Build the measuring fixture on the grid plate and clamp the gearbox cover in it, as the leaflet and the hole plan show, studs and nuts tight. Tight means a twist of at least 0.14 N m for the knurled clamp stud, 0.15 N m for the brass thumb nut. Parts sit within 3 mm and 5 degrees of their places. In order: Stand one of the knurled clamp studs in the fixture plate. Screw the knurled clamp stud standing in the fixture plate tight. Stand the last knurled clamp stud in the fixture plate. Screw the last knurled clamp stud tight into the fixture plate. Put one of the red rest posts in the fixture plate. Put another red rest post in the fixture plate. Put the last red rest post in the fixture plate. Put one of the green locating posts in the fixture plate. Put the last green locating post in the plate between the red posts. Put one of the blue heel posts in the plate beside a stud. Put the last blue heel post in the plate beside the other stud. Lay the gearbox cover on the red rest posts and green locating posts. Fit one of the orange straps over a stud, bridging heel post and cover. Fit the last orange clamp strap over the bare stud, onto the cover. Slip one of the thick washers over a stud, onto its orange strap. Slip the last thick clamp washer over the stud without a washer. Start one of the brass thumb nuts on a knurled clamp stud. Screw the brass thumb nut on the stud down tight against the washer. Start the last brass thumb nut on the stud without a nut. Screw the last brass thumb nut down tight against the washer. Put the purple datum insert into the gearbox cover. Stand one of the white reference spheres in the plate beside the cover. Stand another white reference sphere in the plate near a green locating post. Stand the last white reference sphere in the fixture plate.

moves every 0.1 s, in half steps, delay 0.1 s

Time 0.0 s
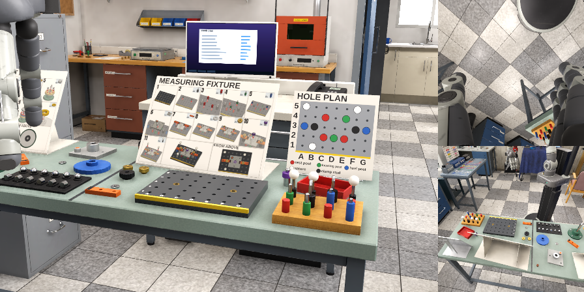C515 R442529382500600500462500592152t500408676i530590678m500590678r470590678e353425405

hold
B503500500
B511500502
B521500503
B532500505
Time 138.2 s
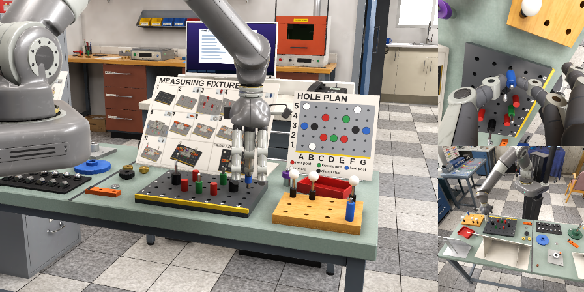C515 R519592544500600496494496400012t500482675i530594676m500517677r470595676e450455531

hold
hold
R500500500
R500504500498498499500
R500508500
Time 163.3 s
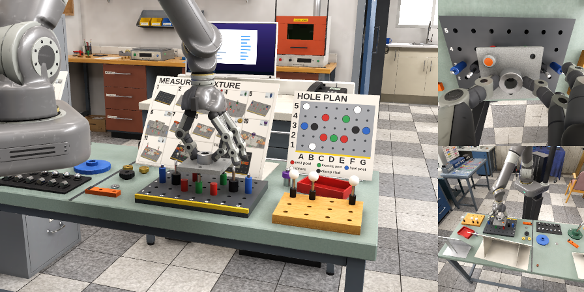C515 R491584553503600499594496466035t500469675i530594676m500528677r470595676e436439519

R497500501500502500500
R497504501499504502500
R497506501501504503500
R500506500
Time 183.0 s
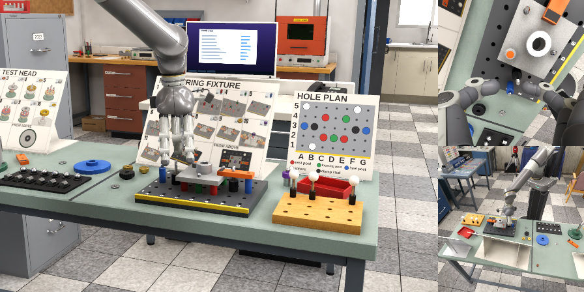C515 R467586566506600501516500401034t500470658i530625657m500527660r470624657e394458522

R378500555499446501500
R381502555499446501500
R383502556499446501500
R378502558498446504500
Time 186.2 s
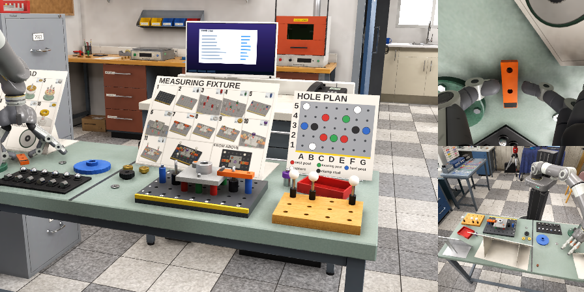C515 R341612627502600501589498545034t500470658i530625657m500527660r470625657e353499539

R499502499
hold
hold
Rt500504500m500496500
Rt500505500m500495500
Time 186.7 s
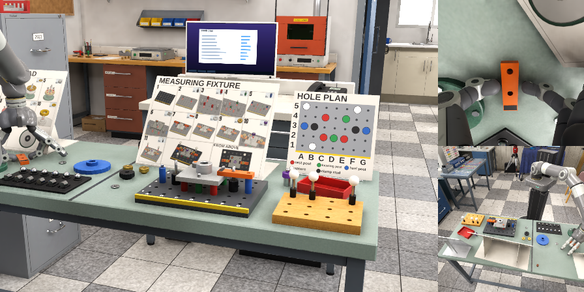C515 R340613627501600501589498545033t500471658i530625657m500527660r470625657e353499539

hold
Rt500503500m500495500
Rt500503500m500495500
Rt500498500m500499500
Rt500500499i500499501m500498498r500499501
Rt500502498i500496504m500495497r500494505
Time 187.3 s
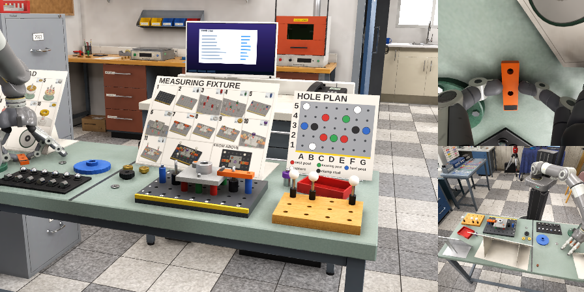C515 R340613627501600501589498545024t500474658i530625657m500521660r470624657e353499539

Rt500503498i500492507m500494497r500493506
Ri500491507r500492506
Rt500504499i500492506m500494498r500492506
Ri500492506r500492506
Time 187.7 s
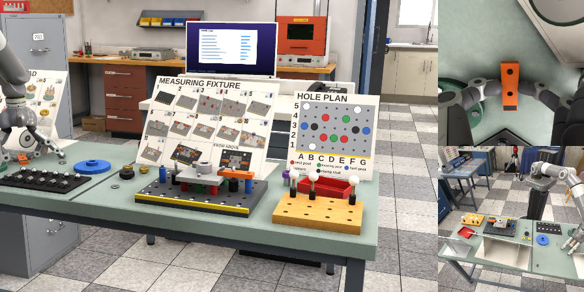C515 R341613627502600501589498545022t500475657i530617664m500520659r470617663e352499539

Rt500505499i500492506m500494498r500492505
Ri500492505m500493498r500492505
Ri500492505r500492505
Ri500492505r500492505
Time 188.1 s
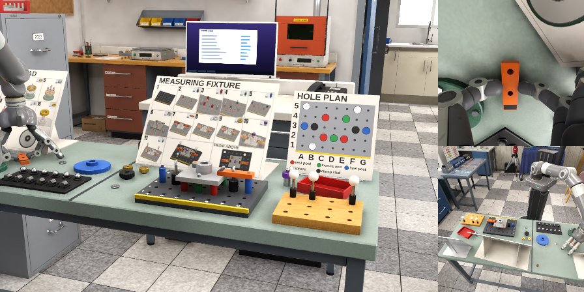C515 R341613627502600502589497545021t500475657i530612667m500520660r470611667e352498539

Ri500492505r500492505
Rt500505498i500492505m500491496r500492505
R499494496497500503500t500508497i500492505m500487494r500492505
R499476496i500492505m500487493r500492505
R500448497t500509496i500493504m500486493r500492505
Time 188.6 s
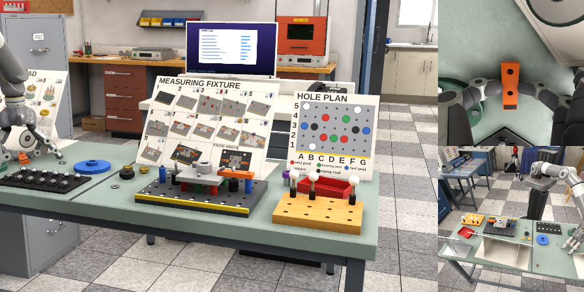C515 R340611627503600501589497545021t500476658i530606671m500519660r470605671e352497538

R506420497i500495502r500492504
R522400488499498501500
R545398474499496501500i500496502
R577422462500490500500i500495502r500497501
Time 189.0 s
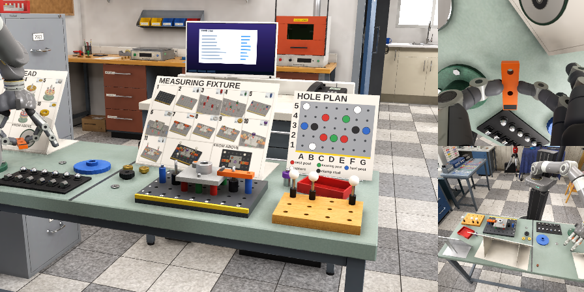C515 R343594625502600501589498546020t500476657i530599674m500519660r470597675e355480534

R606456452499484499500
R619482445497482500500
R619492445497480500500
R618496441499480499500
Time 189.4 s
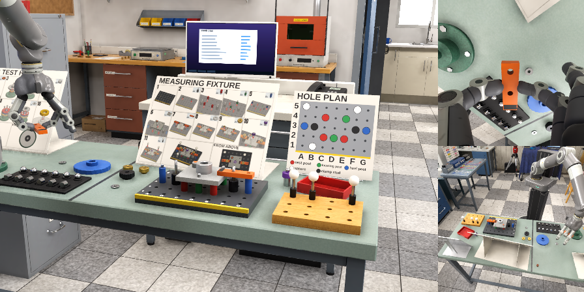C515 R366585614501600501583498556020t500476657i530594676m500519660r470594676e367464527

R616498439500480500500
R616502439499480501500
R619504439497480500500
R616502439499480499500
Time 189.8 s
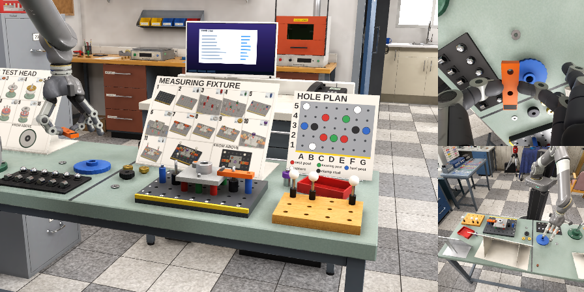C515 R392585601501600502573498569020t500476657i530594676m500519660r470594676e382455522

R615498438499480499500
R615500438499480499500
R615504441500480500500
R616500442500480500500
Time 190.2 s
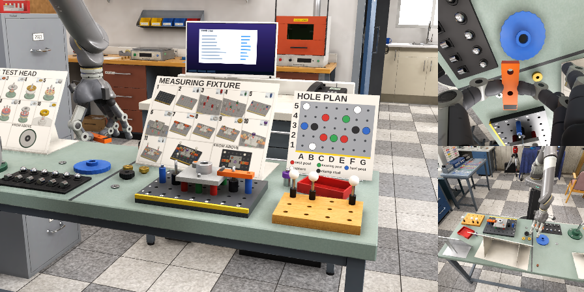C515 R417586588501600502560498580020t500476657i530594676m500519660r470594676e396451515

R618496441499480499500
R618498438497480500500
R616500439499482501500
R613498442500482500500
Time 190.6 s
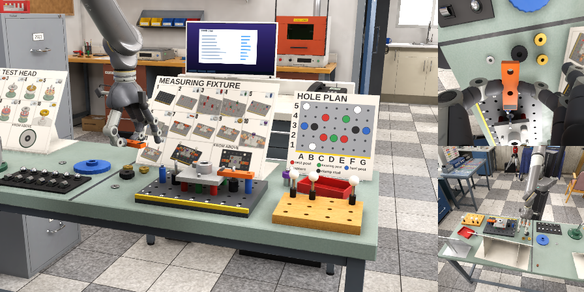C515 R443585574501600501547499588020t500476657i530594676m500519660r470594676e411450508

R610496445499484499500e552504473
R595500452499490499500e543508481
R573510464500494500500e537512487
R542518480
